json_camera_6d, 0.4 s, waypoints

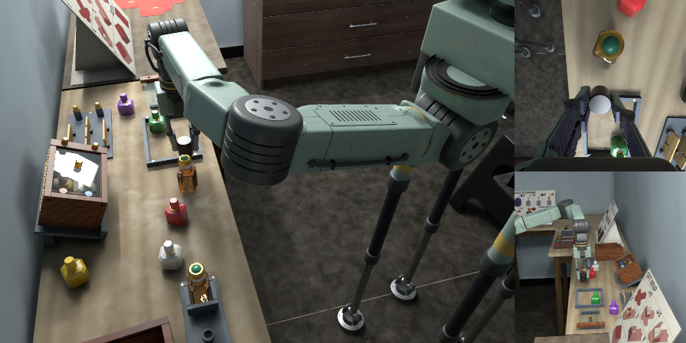R -166 -69 971, 0 73 69, -96 19 -21, 32. Camera 699, 0 -72 -69
{"arm": {"position": [-0.166, -0.069, 0.971], "rotation": [0.288, 0.660, -0.694, -0.958, 0.195, -0.212], "gripper": 0.032}}

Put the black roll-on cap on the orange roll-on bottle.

{"arm": {"position": [-0.165, -0.113, 0.919], "rotation": [0.689, 0.500, -0.525, -0.725, 0.475, -0.499], "gripper": 0.026}}
